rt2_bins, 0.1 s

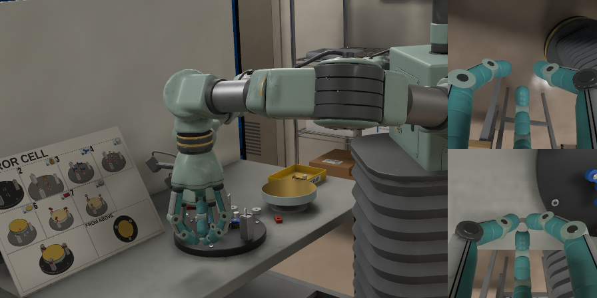R 549 -49 65, 0 0 -100, -95 -31 0, 10, tips 0 -13 146, 11 6 146, -11 7 146. L 534 265 210, 0 -1 -100, 0 -100 1, 29, tips 0 23 146, 20 -11 147, -19 -11 147. Base. Camera 491 1294 647, 0 -96 -27, -100 2 -6

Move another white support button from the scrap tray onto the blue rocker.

0 127 114 137 128 128 128 255 128 128 128 128 128 128 128 128 128 128 128 128 128 128 128 202 128 128 128 128 128 128 128 128 128 128 128 128
